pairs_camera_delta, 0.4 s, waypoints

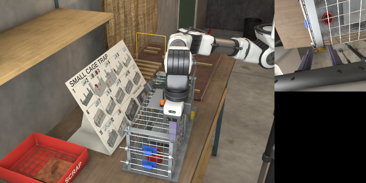R 110 117 878, 2 86 51, 30 -49 82, 43. Base. Camera 732, -2 -86 -51

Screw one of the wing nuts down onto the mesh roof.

position x=+0 y=+0 z=+0 rotation rx=+0.0 ry=+0.1 rz=+0.1 grip=-43 | base forward=+0 left=+0 turn_left=+0.0
